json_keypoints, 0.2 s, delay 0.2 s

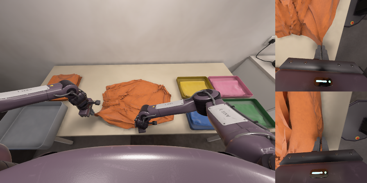R 347 -30 15, 20 3 -98, -97 -12 -21, 5. L 397 311 137, 0 0 -100, -100 0 0, 2. Base. Head 0 55. Camera 126 -15 794, 57 1 -82, 0 -100 -1
{"right": {"points": [322.5, -33.0, 132.2, 359.3, -28.2, 17.4, 334.8, -31.3, 12.1]}, "left": {"points": [396.2, 310.5, 257.3, 385.3, 310.8, 137.3, 407.7, 310.8, 137.4]}, "base": [0.0, 0.0, 0.000], "head": [0.000, 0.961]}

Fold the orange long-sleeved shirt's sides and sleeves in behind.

{"right": {"points": [322.8, -33.7, 133.4, 360.0, -29.1, 18.6, 334.5, -32.1, 13.2]}, "left": {"points": [396.7, 310.6, 257.4, 384.7, 310.9, 137.4, 409.1, 310.9, 137.4]}, "base": [0.1, 0.0, 0.000]}
